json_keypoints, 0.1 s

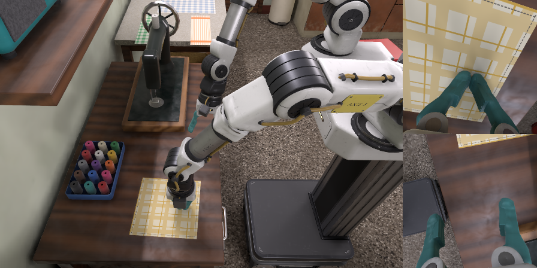R 451 23 106, 13 34 -93, 99 1 14, 72. L 512 228 13, 0 0 -100, -100 6 0, 0. Camera 468 605 727, -1 -67 -74, -100 -1 2
{"right": {"points": [435.6, -18.2, 217.1, 405.3, 22.9, 99.2, 496.5, 23.5, 111.9]}, "left": {"points": [512.6, 228.8, 133.5, 502.4, 229.0, 13.5, 522.3, 227.8, 13.4]}}

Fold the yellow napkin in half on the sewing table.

{"right": {"points": [435.7, -18.1, 217.1, 405.4, 23.0, 99.2, 496.5, 23.6, 111.8]}, "left": {"points": [506.7, 228.0, 133.3, 496.4, 228.2, 13.4, 516.4, 227.0, 13.3]}}
